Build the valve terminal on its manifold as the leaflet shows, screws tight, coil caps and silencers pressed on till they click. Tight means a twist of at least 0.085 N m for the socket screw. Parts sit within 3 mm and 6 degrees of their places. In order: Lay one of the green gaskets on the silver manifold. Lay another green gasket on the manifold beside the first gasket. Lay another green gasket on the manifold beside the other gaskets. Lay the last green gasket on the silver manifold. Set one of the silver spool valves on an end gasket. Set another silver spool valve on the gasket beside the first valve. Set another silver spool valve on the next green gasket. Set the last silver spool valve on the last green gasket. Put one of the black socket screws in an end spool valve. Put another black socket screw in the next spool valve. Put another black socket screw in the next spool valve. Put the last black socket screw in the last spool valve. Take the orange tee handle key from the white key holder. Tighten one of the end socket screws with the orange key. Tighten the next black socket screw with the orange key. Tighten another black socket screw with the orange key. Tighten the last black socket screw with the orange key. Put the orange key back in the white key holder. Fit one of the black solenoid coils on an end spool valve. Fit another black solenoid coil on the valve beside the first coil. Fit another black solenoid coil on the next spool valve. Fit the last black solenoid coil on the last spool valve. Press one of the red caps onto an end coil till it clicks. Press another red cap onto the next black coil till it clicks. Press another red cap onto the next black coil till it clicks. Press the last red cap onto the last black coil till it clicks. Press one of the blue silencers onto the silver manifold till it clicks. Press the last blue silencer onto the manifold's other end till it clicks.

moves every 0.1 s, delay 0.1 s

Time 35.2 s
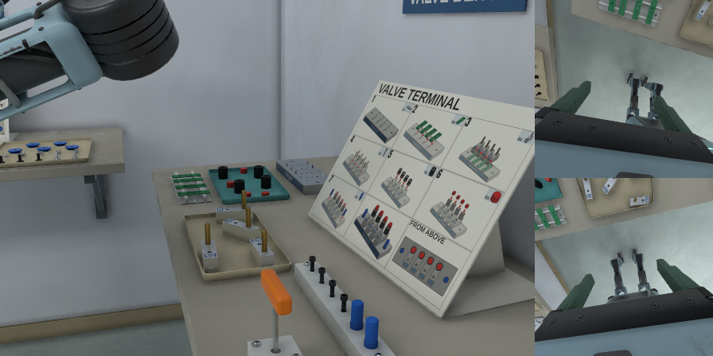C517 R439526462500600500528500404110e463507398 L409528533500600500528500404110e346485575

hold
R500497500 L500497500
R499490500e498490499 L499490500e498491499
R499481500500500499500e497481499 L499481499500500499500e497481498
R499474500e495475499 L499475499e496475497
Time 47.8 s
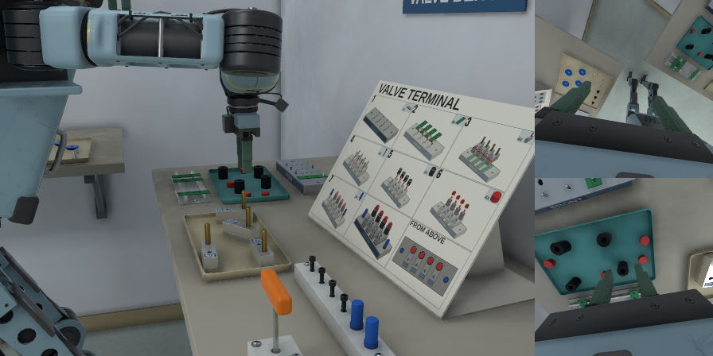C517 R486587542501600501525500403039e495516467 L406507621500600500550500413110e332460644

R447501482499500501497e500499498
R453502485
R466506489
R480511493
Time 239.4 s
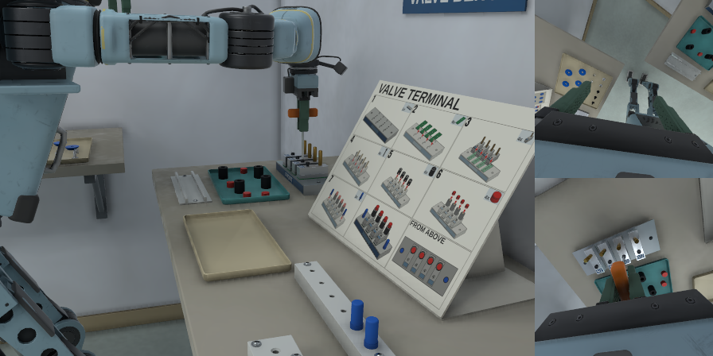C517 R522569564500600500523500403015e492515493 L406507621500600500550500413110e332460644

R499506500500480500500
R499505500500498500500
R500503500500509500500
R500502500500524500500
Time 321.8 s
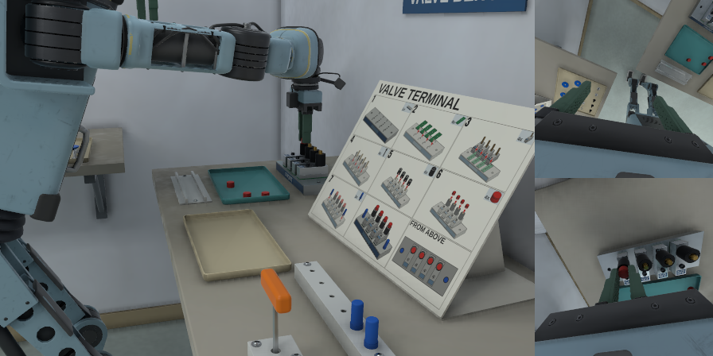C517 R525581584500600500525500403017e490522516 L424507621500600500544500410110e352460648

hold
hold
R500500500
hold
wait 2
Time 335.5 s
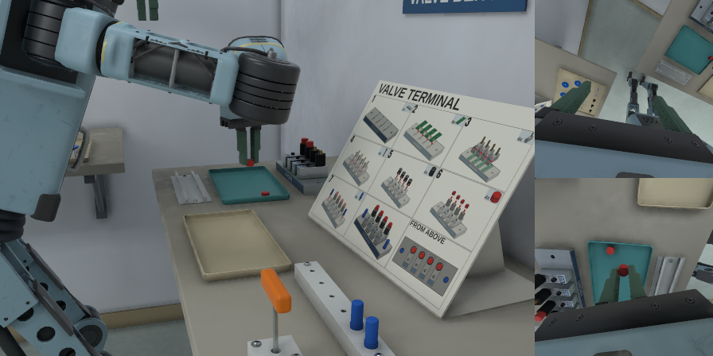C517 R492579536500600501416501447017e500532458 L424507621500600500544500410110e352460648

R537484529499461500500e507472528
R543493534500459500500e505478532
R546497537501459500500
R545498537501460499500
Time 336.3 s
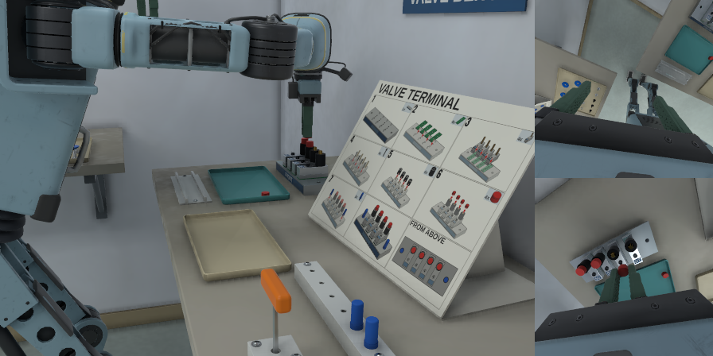C517 R526573563499600500509500400017e502519488 L424507621500600500544500410110e352460648

R509511505500486499500
hold
R500501500
hold
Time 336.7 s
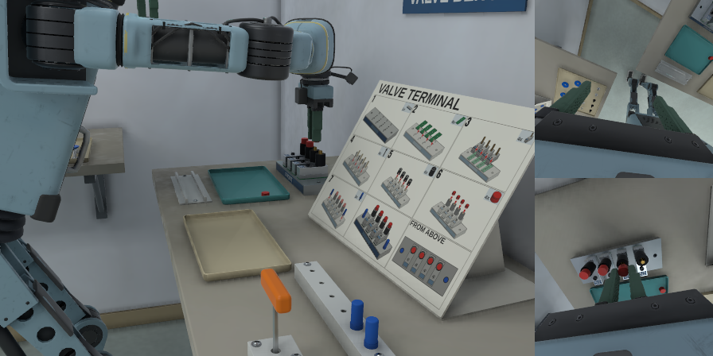C517 R529576565500600500526500403017e500520494 L424507621500600500544500410110e352460648

hold
hold
R499503500
R499506500
R499508501
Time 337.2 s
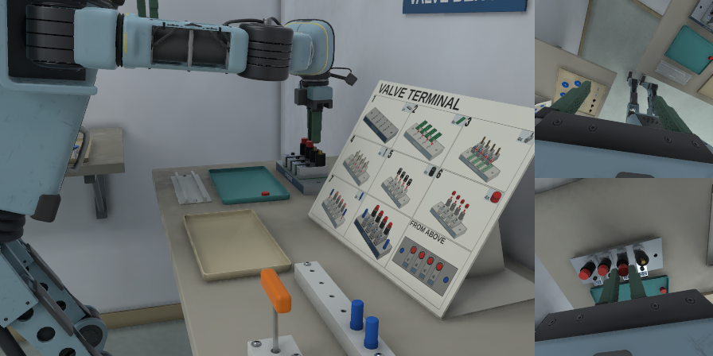C517 R529577565500600500525500403017e500520494 L424507621500600500544500410110e352460648

R499507501
R500506501
R500505500501500500500
hold
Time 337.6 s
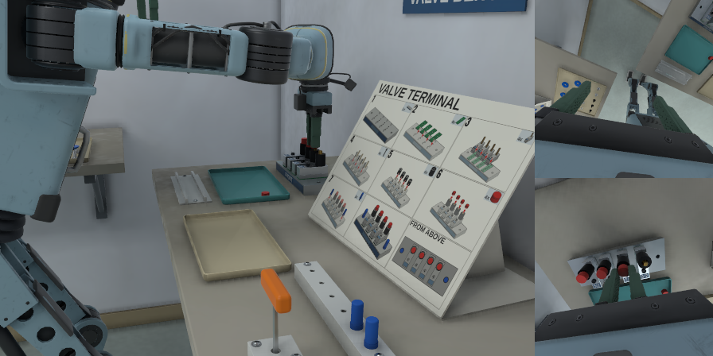C517 R529580566500600500525500403017e500522494 L424507621500600500544500410110e352460648

hold
hold
R500503501
R500506501
hold
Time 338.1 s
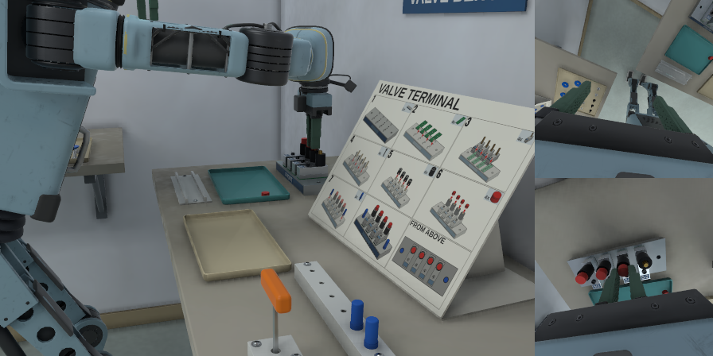C517 R529580566500600500525500403017e500522494 L424507621500600500544500410110e352460648

hold
R499504501
hold
R500500500
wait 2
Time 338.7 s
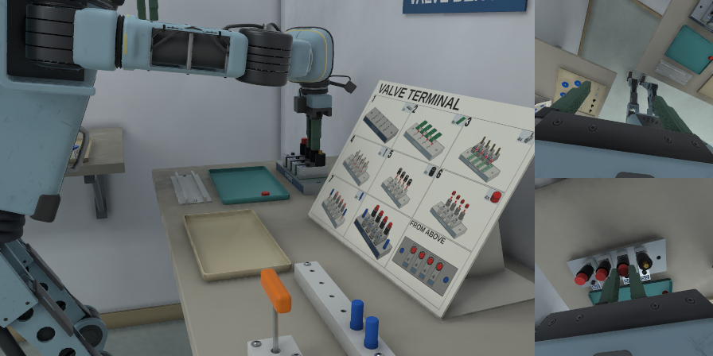C517 R529581566500600500525500403017e500523494 L424507621500600500544500410110e352460648

hold
R500500501500500500515
R500500501500500500510
hold
hold
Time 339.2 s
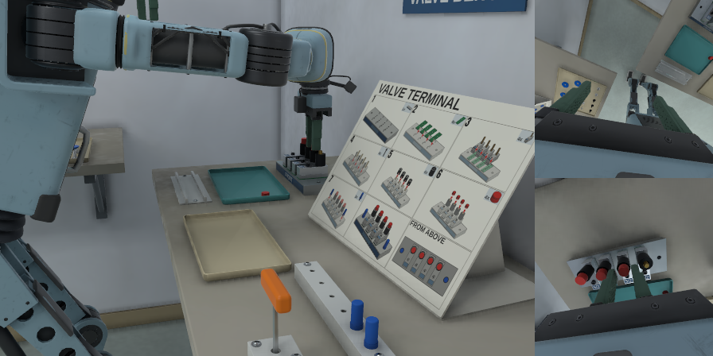C517 R529581566500600500525500403027e500523494 L424507621500600500544500410110e352460648

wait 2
R499489499500503500500
R496479496500509501500
R490480489500523500500
R482490480500535500504
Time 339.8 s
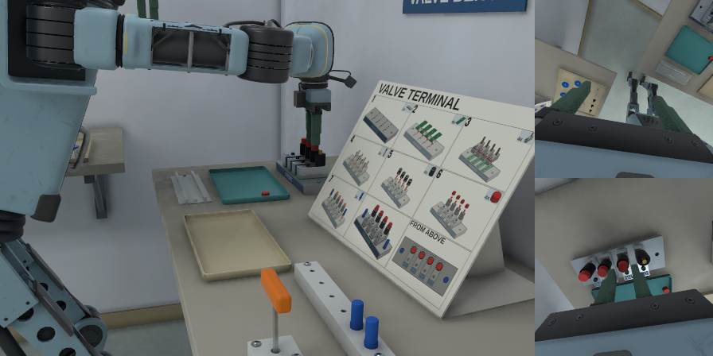C517 R528576565500600501519501402027e500520493 L424507621500600500544500410110e352460648

R475497470500541500500
R470500464500542501500
R469501464500542501500
R471501468500542501500
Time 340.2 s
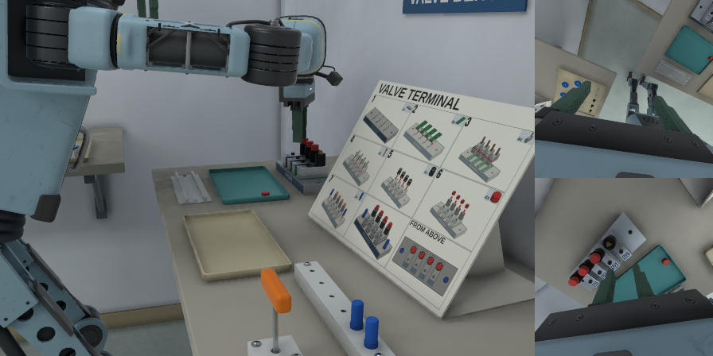C517 R518574554500600501464501407031e503521478 L424507621500600500544500410110e352460649

R473504472499543501500
R476507475499542501503
R480512478500540501500
R484517480500536500496
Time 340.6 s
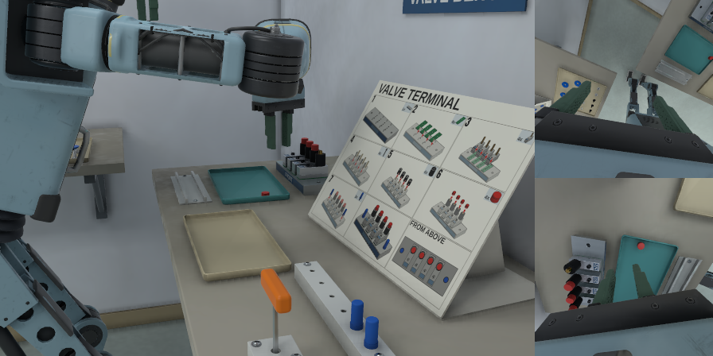C517 R507575541500600500416500446035e503524464 L424507621500600500544500410110e352460649

R486526484500522500500
R489534489500508501500
R494533495500501501506
R499525498
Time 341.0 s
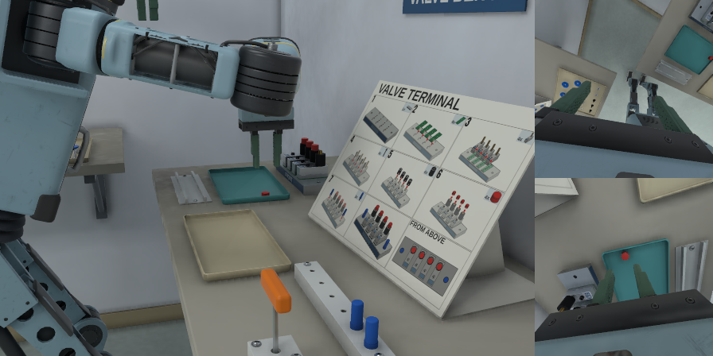C517 R500586534500600500403500477034e500530457 L424507621500600500544500410110e352460649

R501513500
hold
hold
hold
hold
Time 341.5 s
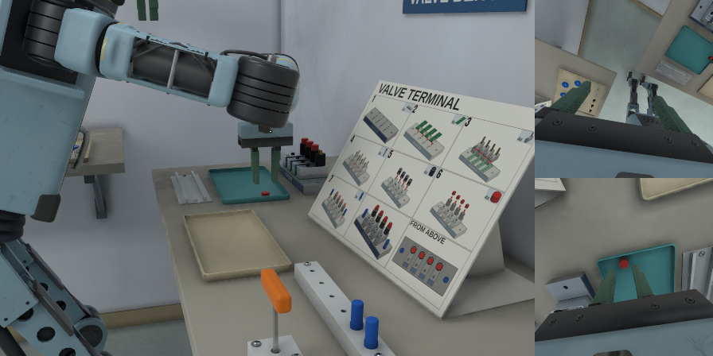C517 R500592534500600500403500477030e500533457 L424507621500600500544500410110e352460648

R500513500
R499524500e498507502
R499521500
R500509500
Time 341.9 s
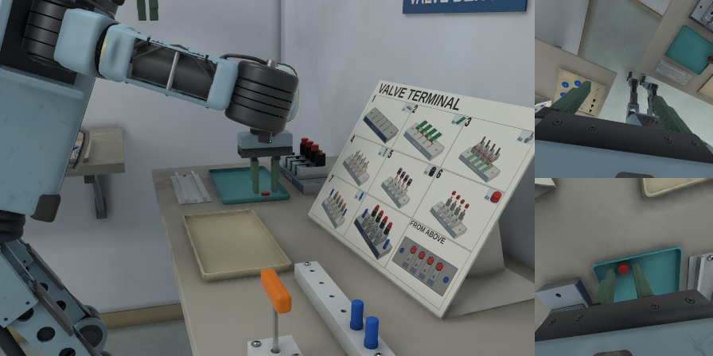C517 R500599534500600500403500477030e499535457 L424507621500600500544500410110e352460648

hold
hold
R500500500500500500478
hold
hold
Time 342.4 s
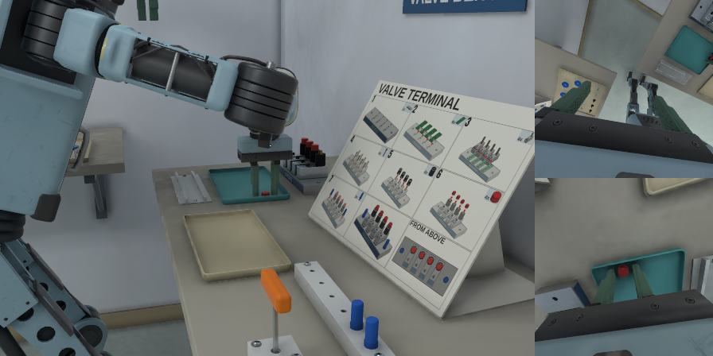C517 R500600534500600500403500477030e499536457 L424507621500600500544500410110e352460648

hold
hold
hold
R500485500
R501469500
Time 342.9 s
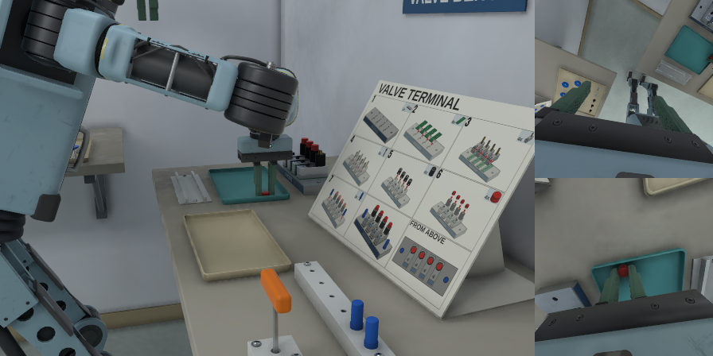C517 R500600534500600500403500477017e499536457 L424507621500600500544500410110e352460648

R504454502
R506449503499498500500
R511457508499488500500
R516471513500475500500
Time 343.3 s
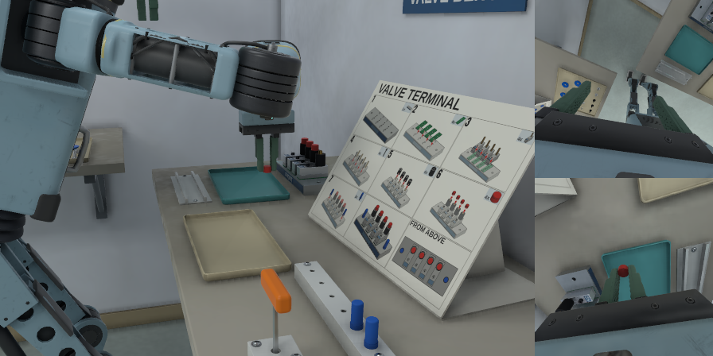C517 R501583535500600500403500476017e501528457 L424507621500600500544500410110e352460648

R520482516500466500500
R523489517500461500500
R524494519500459500500
R527497522500459500500
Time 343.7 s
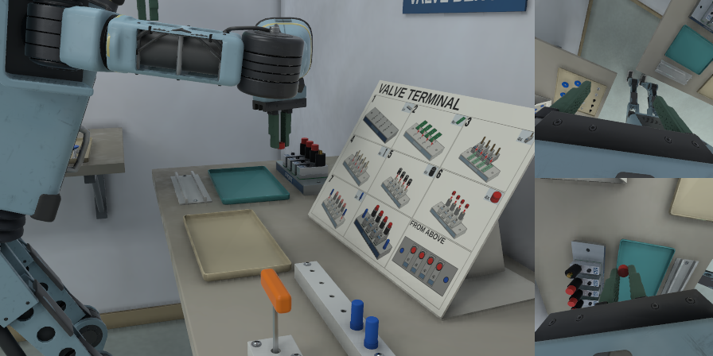C517 R509573541500600500424500435017e503523464 L424507621500600500544500410110e352460648

R533500526500459499500
R537502529501459499500
R534503525501459499500
R526505519500460499500
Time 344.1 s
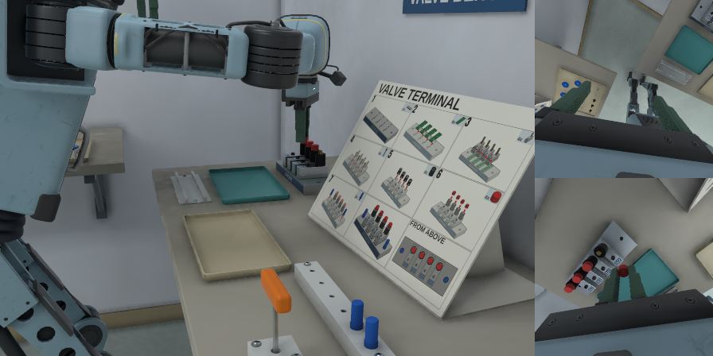C517 R523573551499600500475500403017e503521477 L424507621500600500544500410110e352460648

R516507511500467499500
R508509506500477499500
R503507502500488500500
hold
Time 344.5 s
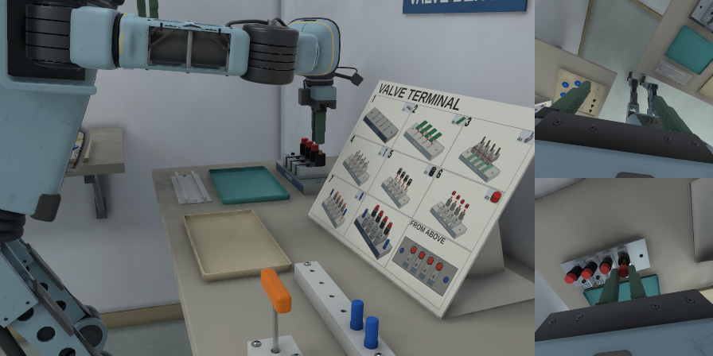C517 R531576557500600500522500402017e502521486 L424507621500600500544500410110e352460648

hold
hold
hold
R501503499
R501505499
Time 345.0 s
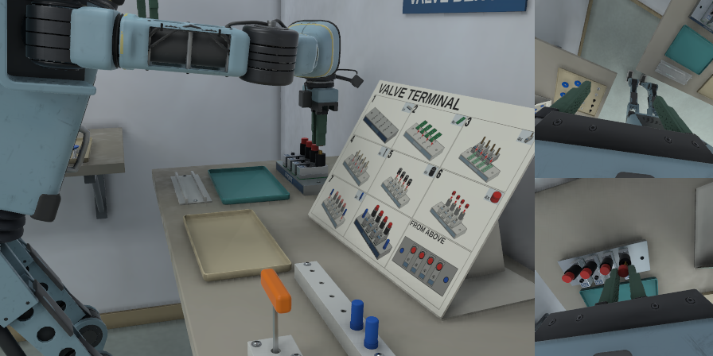C517 R531576557500600500525500403017e502521486 L424507621500600500544500410110e352460648

R501506499
R501506499
R500506499
R500505499
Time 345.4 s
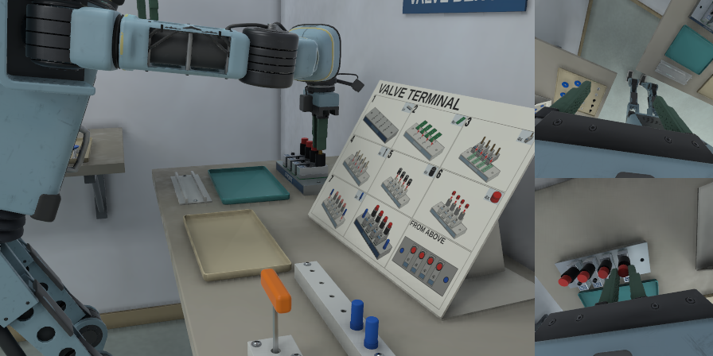C517 R531579557500600500525500403017e502522486 L424507621500600500544500410110e352460648

R500503500
hold
hold
hold
R500503500
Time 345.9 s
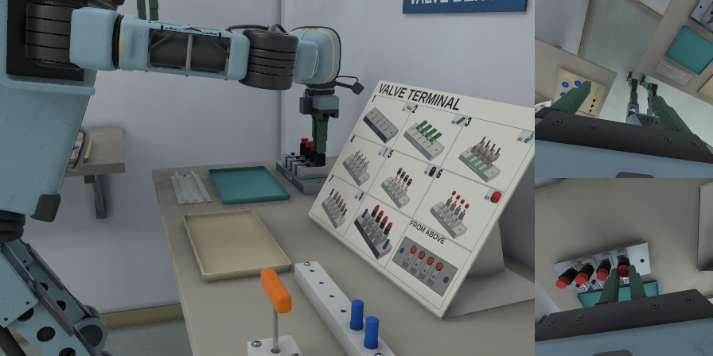C517 R531580557500600500525500403017e502523486 L424507621500600500544500410110e352460648

R500505500
hold
R500503501
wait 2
R500500500
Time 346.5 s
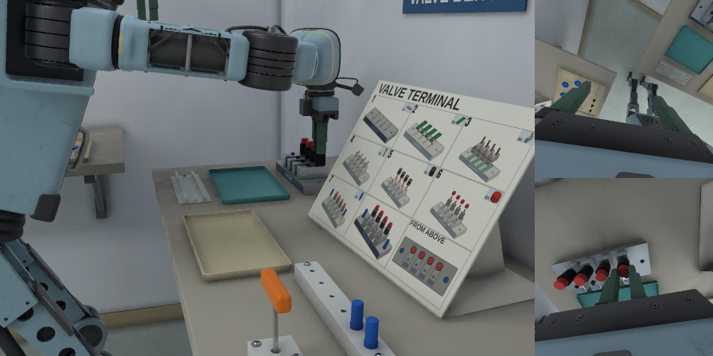C517 R531581556500600500525500403017e502523486 L424507621500600500544500410110e352460648

hold
hold
hold
R500500501500500500515
R500500501500500500510
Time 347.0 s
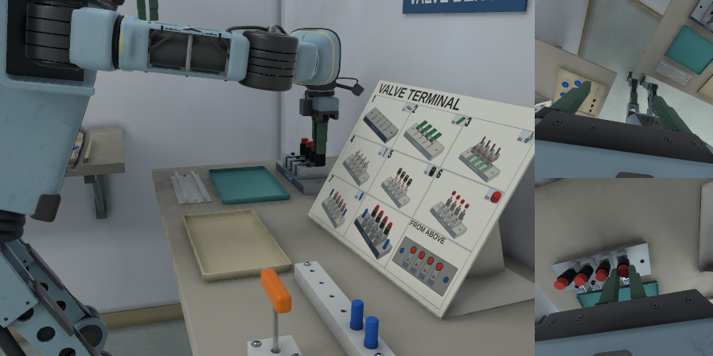C517 R531581556500600500525500403017e502523486 L424507621500600500544500410110e352460648

hold
hold
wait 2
R497484497
R491470492500501500500
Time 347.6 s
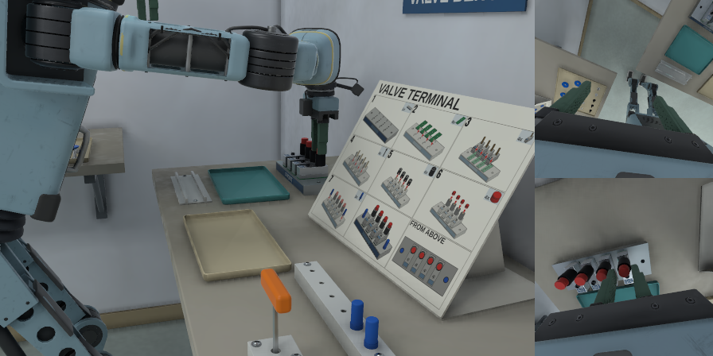C517 R531581557500600500525500403027e502523486 L424507621500600500544500410110e352460648

R478473480501503500500
R464488467500504500500
R458496459500505500500
R458499456500505501500
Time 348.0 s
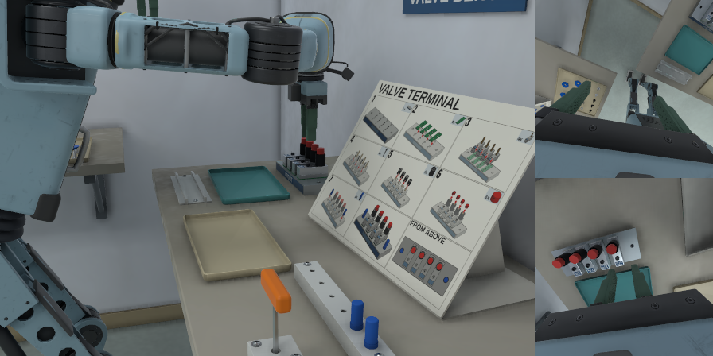C517 R522571549500600500522500402027e503520474 L424507621500600500544500410110e352460649

R463501451499506501500
R470503445499506501500
R480502441500506501500
R491501438500506501500
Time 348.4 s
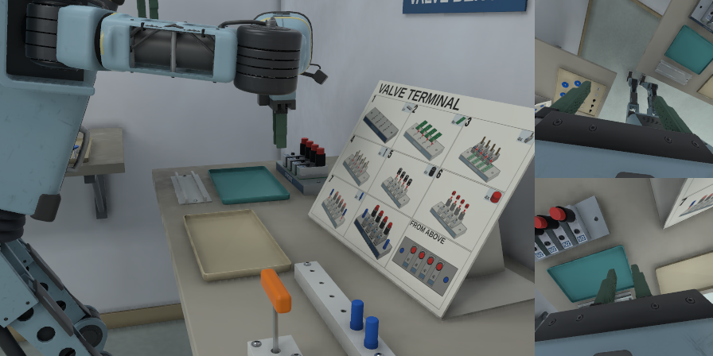C517 R507571528501600500514500401027e501521451 L424507621500600500544500410110e352460649

R501502437499506501500
R509502437499505501500
R512502438500505501500
R512501439500506500500
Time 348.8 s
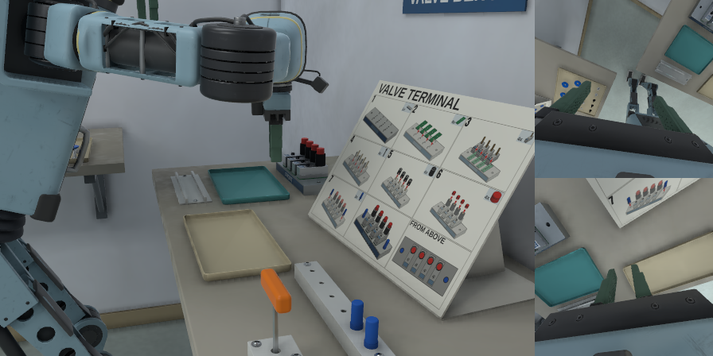C517 R506572502500600500506500400027e490519426 L424507621500600500544500410110e352460649

R512501439499506500500
R513501439499505500500
R513501439500505500500
R512502439500505500500
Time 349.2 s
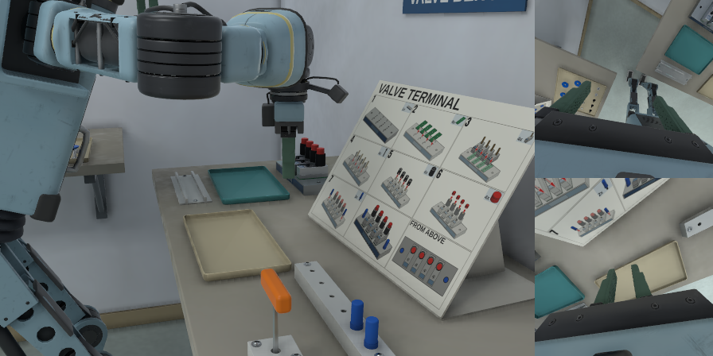C517 R511572475500600500497500400027e474516408 L424507621500600500544500410110e352460649

R512502439500505500500
R513501439499505500500
R513501439499505500500
R513501439500506500500e477495488
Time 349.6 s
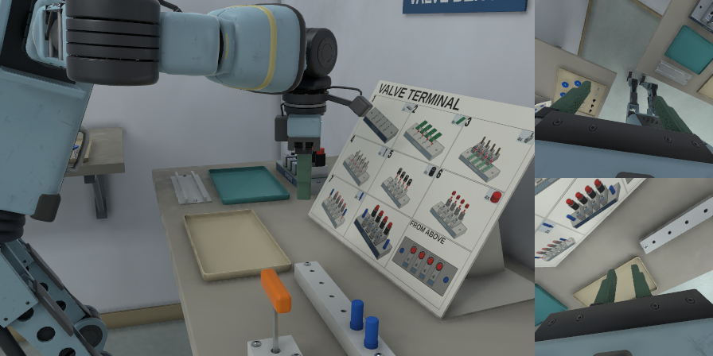C517 R516573449500600500490500401027e459511397 L424507621500600500544500410110e352460649

R514501439500506500500e481500491
R514501439500505500500
R514503439499505500500
R514503440499505500500
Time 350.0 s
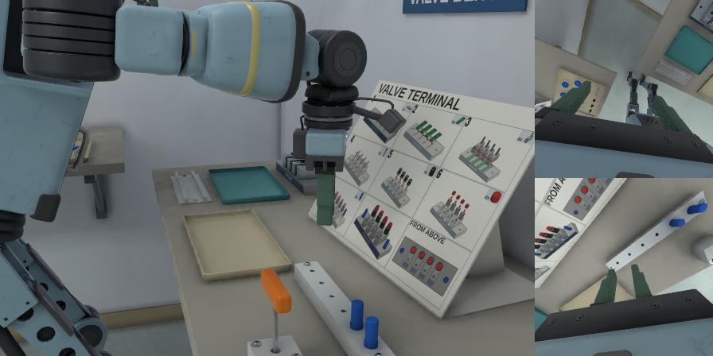C517 R522574422500600501482501402027e451510394 L424507621500600500544500410110e352460649

R512507444499505500500
R510513451499505499500
R507520466
R504523482
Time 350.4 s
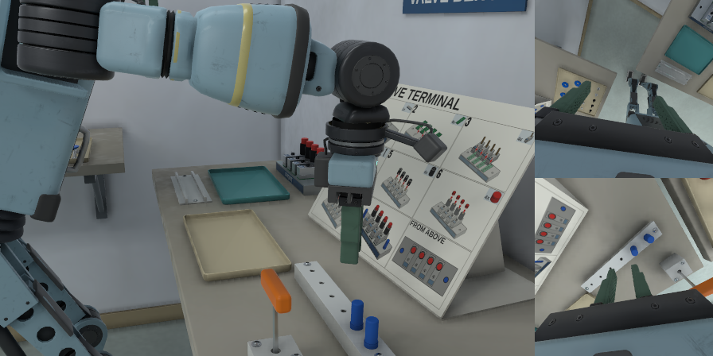C517 R527577398500600500475500403027e451509394 L424507621500600500544500410110e352460648

R501517494
hold
R500501500
hold
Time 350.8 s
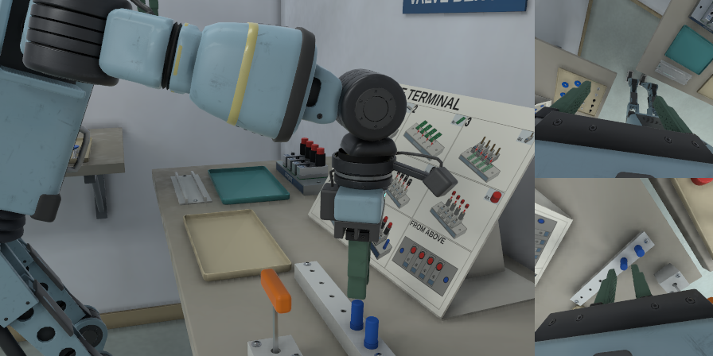C517 R528583393500600500474500403027e452510394 L424507621500600500544500410110e352460648

hold
hold
R500509500
R499517500
R500520499
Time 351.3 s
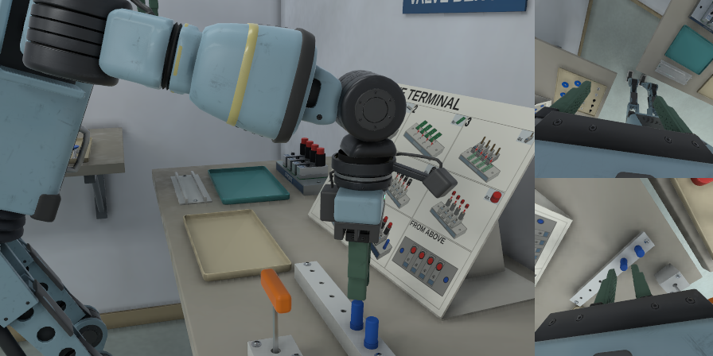C517 R527585393500600500474500403027e453510394 L424507621500600500544500410110e352460648

R501517499
R501511500
R501506501
hold
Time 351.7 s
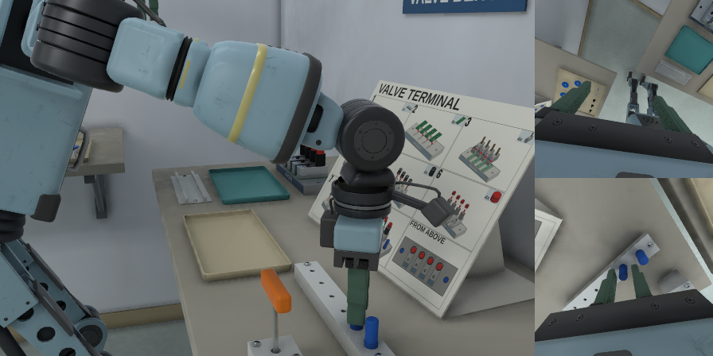C517 R528592393500600500474500403027e455511395 L424507621500600500544500410110e352460648

hold
R500500500500501500480
hold
hold
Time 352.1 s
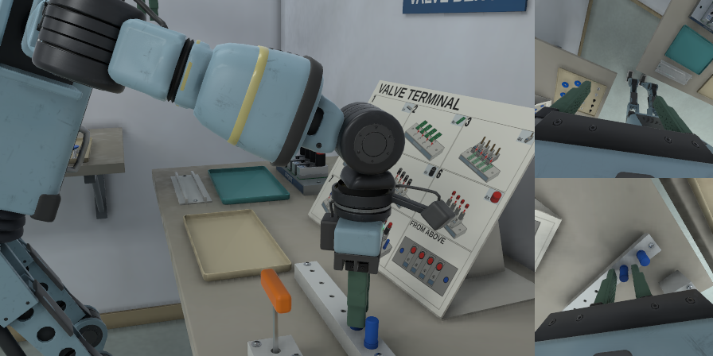C517 R528592393500600500473500404025e455511395 L424507621500600500544500410110e352460648

hold
hold
hold
R500483499
R500466500
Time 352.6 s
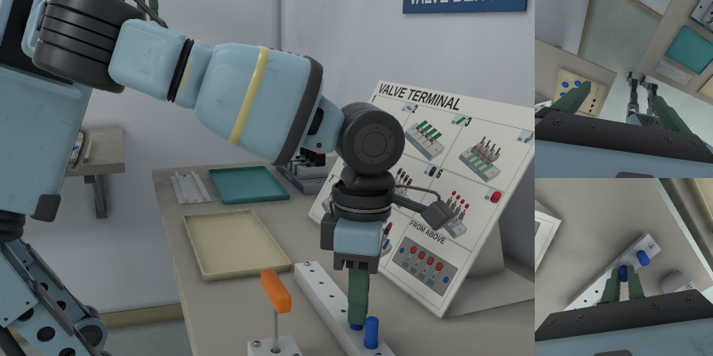C517 R528592393500600500473500404014e455511395 L424507621500600500544500410110e352460648

R499453506
R497449515500499501500e491497496
R493459532500497501500e490501496
R488474548500496500500
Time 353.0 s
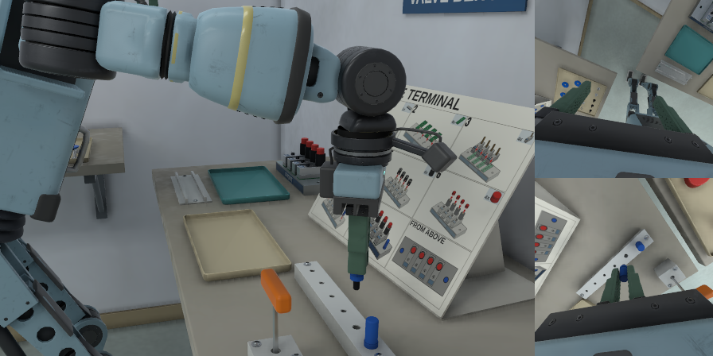C517 R527574396500600500474500404014e451509394 L424507621500600500544500410110e352460648

R486488559500495500500
R486496562501495501500
R486500563501495501500
R485500562501495501500
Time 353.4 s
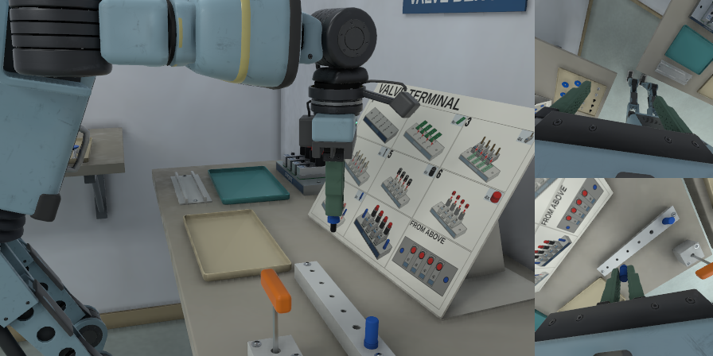C517 R522567419501600499480499402014e449509393 L424507621500600500544500410110e352460648

R486501562501496501500
R489501562501496500500
R490501561500495500500
R489500559500495500500
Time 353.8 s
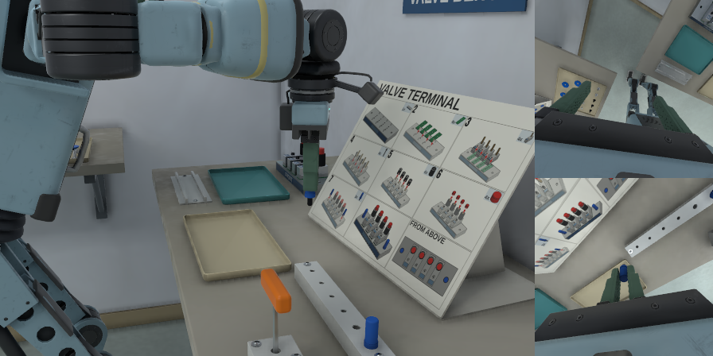C517 R517567445500600500487500401014e457510396 L424507621500600500544500410110e352460648

R487500560501495501500
R486500561501495501500
R486499562500496500500e538507531
R487499562500496500500e539505537
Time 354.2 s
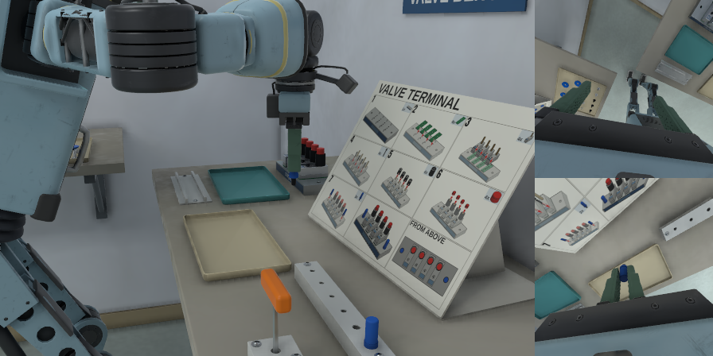C517 R512567471500600500494500400014e472514406 L424507621500600500544500410110e352460648

R487499563500495500500e539506542
R487501562500495500500
R489501561501495500500
R491500561501495500500
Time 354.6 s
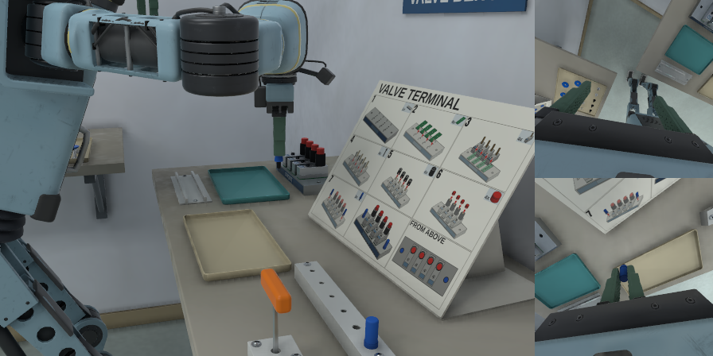C517 R506567498500600499501499400014e489517424 L424507621500600500544500410110e352460648

R494500561500496500500
R497500562500496500500e521501560
R500500563501495500500
R504500562501495500500
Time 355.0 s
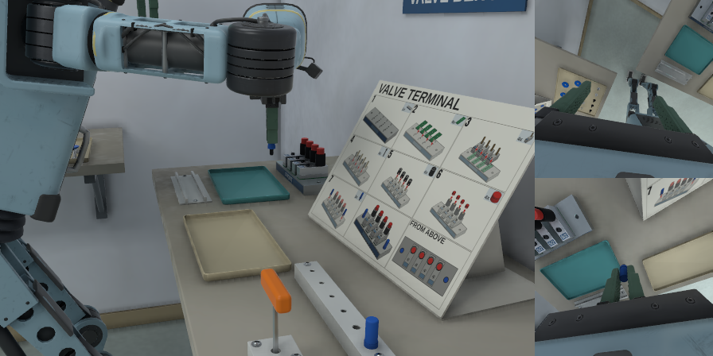C517 R504567525500600499507499400014e500520449 L424507621500600500544500410110e352460648

R508501562501495500500
R512499561501495499500
R514499560500495499500
R515500560500496499500
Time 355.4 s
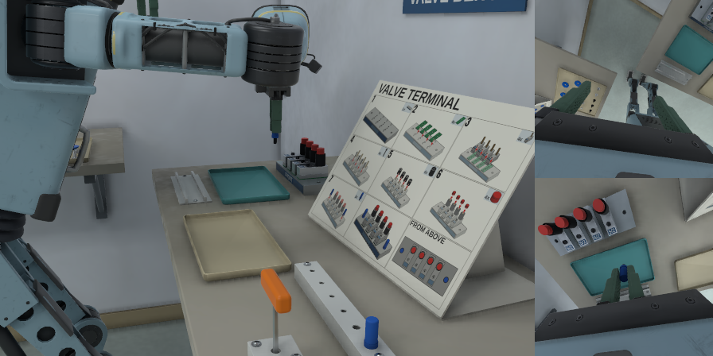C517 R507567551499600500515500401014e503519475 L424507621500600500544500410110e352459648

R515501559501496499500
R516502556501495499500
R515507549501496499500
R513514542501496500500
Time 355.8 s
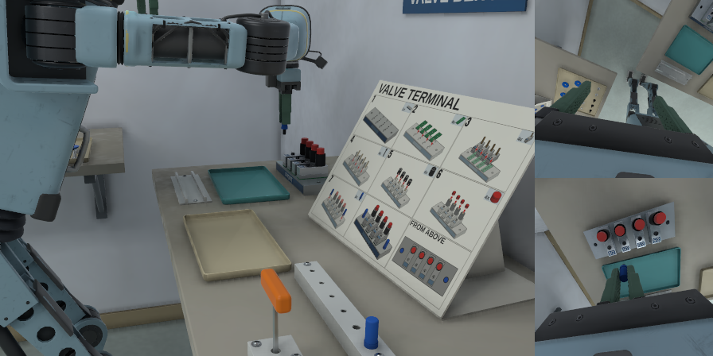C517 R513567577500600499521499402014e498517502 L424507621500600500544500410110e352459648

R510522534501497500500
R508530523501498499500
R506534513
R504532504
